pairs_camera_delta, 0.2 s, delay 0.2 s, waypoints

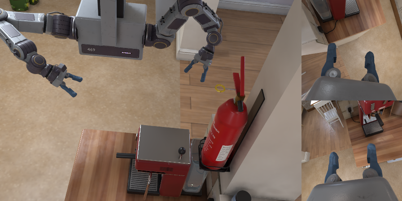R -307 -57 1279, 79 47 39, -12 74 -66, 72. L 197 -115 1387, -44 85 28, -78 -52 34, 72. Base. Camera 2200, 8 -66 -75

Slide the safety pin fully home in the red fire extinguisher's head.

R: position x=-1 y=-1 z=-2 rotation rx=-0.1 ry=-0.1 rz=+0.0 | L: position x=-1 y=+1 z=+0 rotation rx=+0.0 ry=-0.1 rz=+0.0 | base forward=+53 left=-53 turn_left=-0.7
